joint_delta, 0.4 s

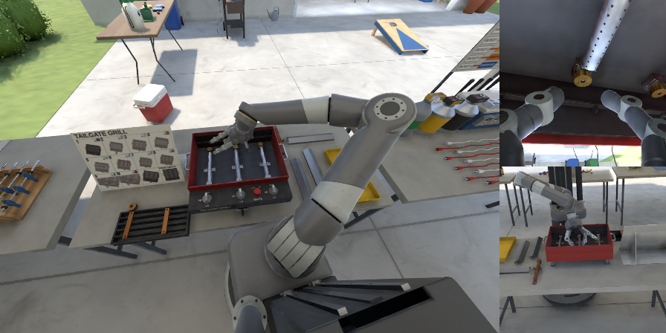R joints 62 60 87 123 -102 62 -47, 607 48 135, 41 12 -90, -12 99 8, 43, tips 0 -34 176, 30 125 157, 0 32 178, -30 123 159. Torso joints 656. Base. Head -15 55. Camera 10 138 774, 55 -15 -82, -26 -97 0

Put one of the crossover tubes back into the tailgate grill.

R490480520492542532486507t500496500i500500500m500504500r500503497 B500500500 E499500
